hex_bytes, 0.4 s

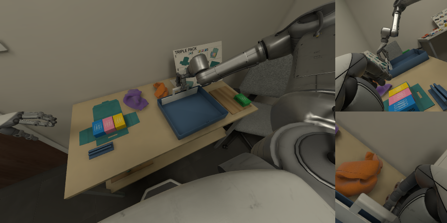R 86 475 594, 0 100 0, -46 0 89, 11, tips 16 36 134, 25 63 135, 6 63 134, -11 63 131. L -549 437 240, 51 86 7, -77 49 -40, 104, tips 9 10 133, 25 -112 135, 6 -112 136, -11 -113 131. Base. Camera 589, 0 78 63, 100 0 0

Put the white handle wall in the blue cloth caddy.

7F78628608F87FD801FFF8008227F68008008008027F37FE800800800800800800800800800001800800800800800800800800800800800800800800800
